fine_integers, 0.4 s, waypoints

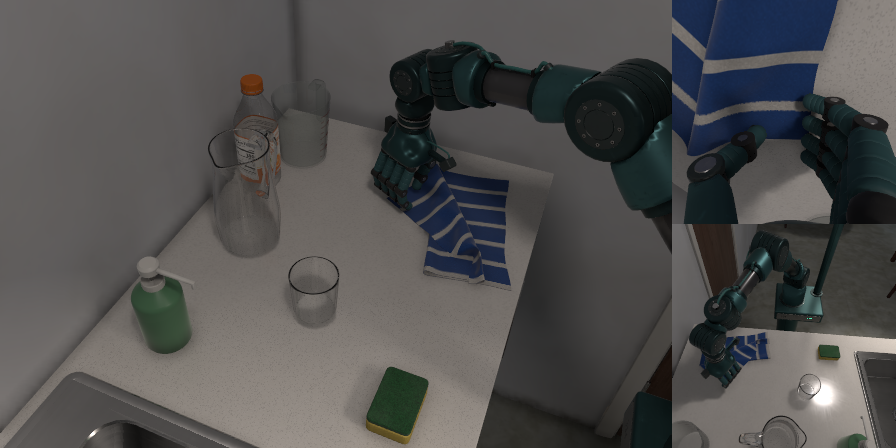R 637 -299 29, 0 0 -100, 49 87 0, 36, tips 0 -28 144, 35 26 147, 12 26 146, -12 26 146, -35 26 147. Camera 393 620 818, 29 -67 -69, -92 -40 0
63708,-29886,2903,-7879,-30373,-34,3583,0,-2798,14425,3454,2566,14660,1152,2611,14650,-1151,2599,14649,-3454,2590,14660

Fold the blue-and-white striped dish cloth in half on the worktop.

63634,-30091,1493,-7958,-30361,-30,3668,0,-2850,14412,3455,2615,14662,1152,2602,14665,-1152,2601,14669,-3454,2601,14654
